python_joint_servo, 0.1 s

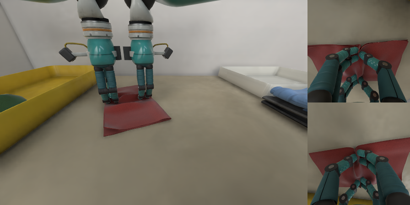R joints 108 32 -78 86 86 -85 -119, 498 32 18, 0 1 -100, -96 -29 -1, 0, tips 0 -11 145, 12 4 146, -12 7 146. L joints 97 57 -70 110 84 -87 -89, 471 123 19, 0 0 -100, 96 29 0, 0, tips 0 9 145, 12 -9 145, -12 -7 147. Torso joints 386. Base. Head 0 29. Camera 186 0 158, 88 0 -48, 0 -100 0
right.servo_j([1.890, 0.551, -1.354, 1.507, 1.496, -1.476, -2.069])
right.gripper.move(0.000)
right.move_thumb(0.000, -0.011, 0.145)
right.move_index(0.012, 0.004, 0.146)
right.move_middle(-0.012, 0.007, 0.146)
left.servo_j([1.690, 0.994, -1.226, 1.914, 1.460, -1.517, -1.556])
left.gripper.move(0.000)
left.move_thumb(0.000, 0.009, 0.145)
left.move_index(0.012, -0.009, 0.145)
left.move_middle(-0.012, -0.007, 0.147)
torso.move(0.386)
base.move(0.000, 0.000, 0.000)
head.move(0.002, 0.500)

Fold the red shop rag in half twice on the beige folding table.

right.servo_j([1.887, 0.551, -1.356, 1.503, 1.495, -1.476, -2.071])
right.move_thumb(0.000, 0.001, 0.140)
right.move_index(0.012, -0.006, 0.142)
right.move_middle(-0.012, -0.001, 0.143)
left.servo_j([1.691, 0.992, -1.227, 1.912, 1.462, -1.520, -1.555])
left.move_thumb(0.000, -0.003, 0.140)
left.move_index(0.012, -0.001, 0.142)
left.move_middle(-0.012, 0.004, 0.143)
head.move(0.002, 0.501)
